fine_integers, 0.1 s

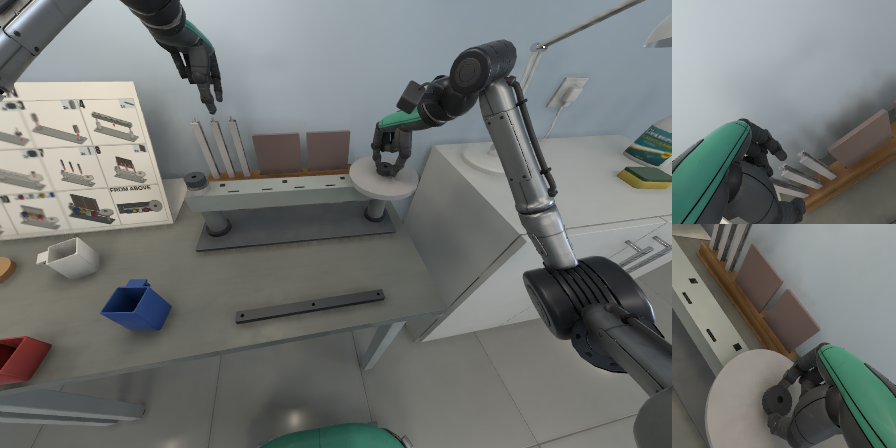R 613 -184 156, 0 0 -100, 90 44 0, 16, tips 13 26 124, 17 68 125, 6 45 63, -10 42 56, -22 41 51. L 733 158 247, 0 0 -100, -100 -1 0, 31, tips 15 -15 124, 15 -78 125, 6 -43 74, -10 -40 66, -21 -39 60. Base. Head -8 30. Camera 216 -13 415, 67 -12 -73, -13 -99 4
61287,-18419,15631,-16599,-26652,23,1553,1344,2575,12387,1683,6760,12531,624,4496,6271,-1020,4245,5600,-2171,4133,5112,73349,15783,24691,-22339,22084,3,3071,1513,-1507,12398,1534,-7821,12539,617,-4334,7425,-984,-3999,6583,-2139,-3924,5956,0,0,0,-1388,5239

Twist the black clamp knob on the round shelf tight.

61324,-18422,15581,-17101,-26331,28,69,1926,5459,11394,2012,3722,11260,626,4454,6261,-1022,4336,5551,-2129,4133,5112,73368,15771,24717,-22339,22084,2,3089,1529,-1414,12432,1554,-7826,12511,618,-4335,7435,-986,-3991,6581,-2113,-3956,5952,4,-4,-2,-1382,5240
